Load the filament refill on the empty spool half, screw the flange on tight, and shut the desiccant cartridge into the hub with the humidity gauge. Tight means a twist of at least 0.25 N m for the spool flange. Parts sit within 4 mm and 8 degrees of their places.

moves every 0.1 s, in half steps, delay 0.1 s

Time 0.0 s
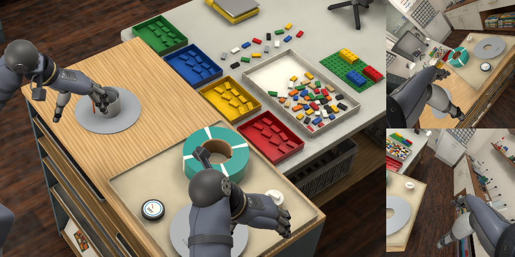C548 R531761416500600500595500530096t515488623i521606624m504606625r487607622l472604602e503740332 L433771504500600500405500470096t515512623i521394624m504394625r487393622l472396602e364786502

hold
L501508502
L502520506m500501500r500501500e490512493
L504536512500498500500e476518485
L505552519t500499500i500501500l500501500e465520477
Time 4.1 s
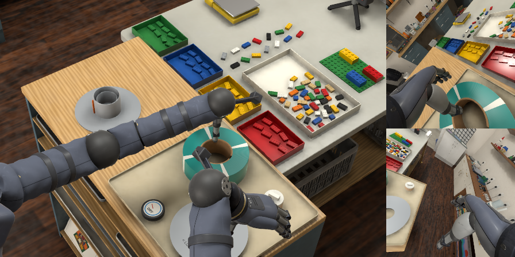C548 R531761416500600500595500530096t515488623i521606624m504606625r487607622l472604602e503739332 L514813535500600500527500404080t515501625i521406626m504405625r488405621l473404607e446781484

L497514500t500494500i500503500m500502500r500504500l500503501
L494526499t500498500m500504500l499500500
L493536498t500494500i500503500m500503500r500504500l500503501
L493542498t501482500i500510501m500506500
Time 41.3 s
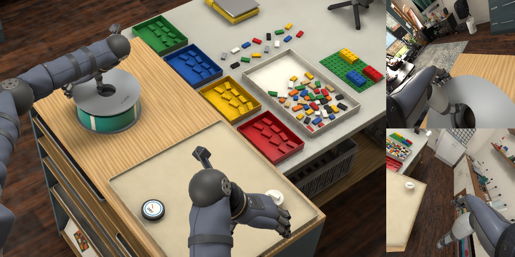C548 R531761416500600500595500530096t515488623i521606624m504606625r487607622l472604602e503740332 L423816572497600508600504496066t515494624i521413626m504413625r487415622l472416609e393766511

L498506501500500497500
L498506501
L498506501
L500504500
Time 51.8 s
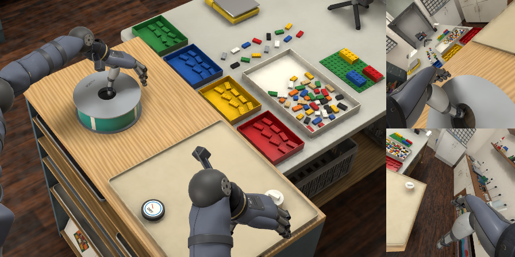C548 R531761416500600500595500530096t515488623i521606624m504606625r487607622l472604602e503740332 L453819579507600494410504457092t515507624i521400626m504400625r487399622l472400604e381765511

L488500517502462499500
L487498515502462499500
L487498513502464499500
L484500512500462500500
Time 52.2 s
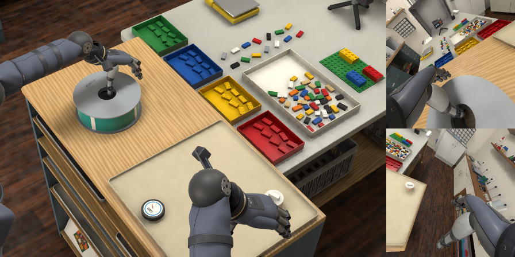C548 R531761416500600500595500530096t515488623i521606624m504606625r487607622l472604602e503740332 L451819583509600497425505434092t515507624i521400626m504400625r487399622l472400604e376762510

L484500512500462500500
L484498512500462500500
L484498509500462500500
L483500508500462500500
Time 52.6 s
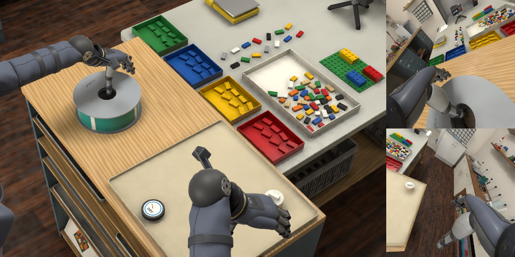C548 R531761416500600500595500530096t515488623i521606624m504606625r487607622l472604602e503740332 L447819585510600500447505416092t515507624i521400626m504400625r487399622l472400604e373761510

L480500507500462500500
L480498507500462500500
L481498505500462500500
L482498503500462500500
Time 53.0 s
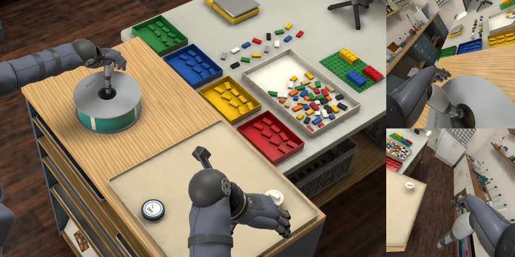C548 R531761416500600500595500530096t515488623i521606624m504606625r487607622l472604602e503740332 L443819587510599503472505404092t515507624i521400626m504400625r487399622l472400604e372760510

L481500502500462500500
L482500499500462500500
L479500499500462500500
L478498497500462500500
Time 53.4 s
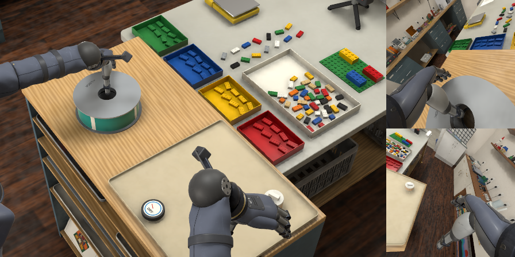C548 R531761416500600500595500530096t515488623i521606624m504606625r487607622l472604602e503740332 L439819588509599506500506400092t515507624i521400626m504400625r487399622l472400604e372760510

L478498497500462500500
L479500496500462500500
L481500495500462500500
L482500493498462501500
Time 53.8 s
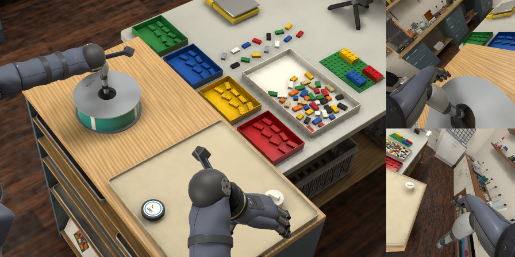C548 R531761416500600500595500530096t515488623i521606624m504606625r487607622l472604602e503740332 L434819587507599508528506404092t515507624i521400626m504400625r487399622l472400604e373761510

L481502492498462501500
Re499500498 L481502489500464500500e517500502
L483500488500464500500
L485498487500462500500
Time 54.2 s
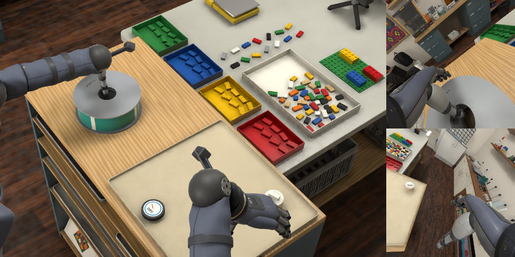C548 R531761416500600500595500530096t515488623i521606624m504606625r487607622l472604602e503739332 L430819585505599509554505416092t515507624i521400626m504400625r487399622l472400604e377762511

L486500485498462501500
L488500484498462501500
L489500483500462500500
L489498483501462502500
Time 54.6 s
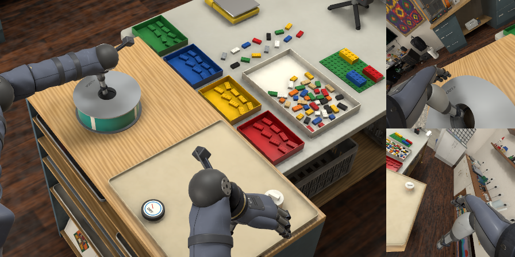C548 R531761416500600500595500530096t515488623i521606624m504606625r487607622l472604602e503739332 L427819582502599510575505435092t515507624i521400626m504400625r487399622l472400604e381763511

L489498483500462500500
L493498480500462500500
L491500479498464501500
L493502480498464501500
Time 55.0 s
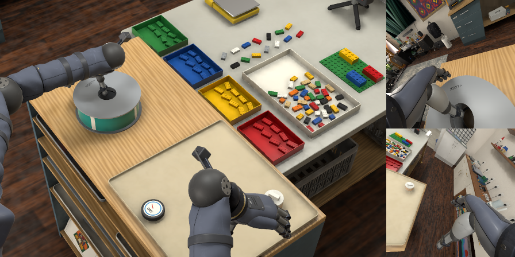C548 R531761416500600500595500530096t515488623i521606624m504606625r487607622l472604602e503739332 L425819578499599511591505458092t515507624i521400626m504400625r487399622l472400604e386765511

L493502480500462500500
L497500480500462500500
L500500480500464500500
L500500480500466500500
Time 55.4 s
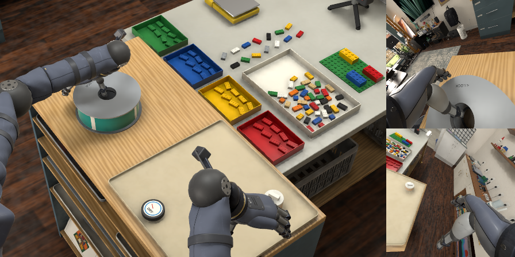C548 R531761416500600500595500530096t515488623i521606624m504606625r487607622l472604602e503739332 L424819574496599510599505485092t515507624i521400626m504400625r487399622l472400604e391767511

L498500484498472501500
L497500490498480501500
L498500494500488500500
hold
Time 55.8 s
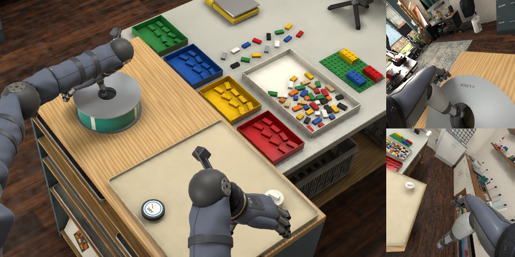C548 R531761416500600500595500530096t515488623i521606624m504606625r487607622l472604602e503739332 L424819571494599508600505504092t515507624i521400626m504400625r487399622l472400604e396768511

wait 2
L500500500t500498501r500504500l500502501
L500502500t500493502i500503501m500501500r500505500l500504502
Lt500496500i500503500m500503500r500502500l500499500
Li500504500m500505500r500504500l500501500
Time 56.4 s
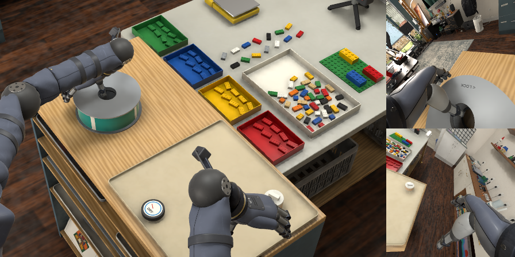C548 R531761416500600500595500530096t515488623i521606624m504606625r487607622l472604602e503739332 L424820571494599509600505505089t515504625i521401626m504400625r488403622l472402605e396768511

Lt500500499m500505500l500502501
Lt500498500i500503500m500505500r500504500l500505502
Lt500496500i500503500m500505500r500504500l500505502
Li500503500m500505500r500504500l500503501
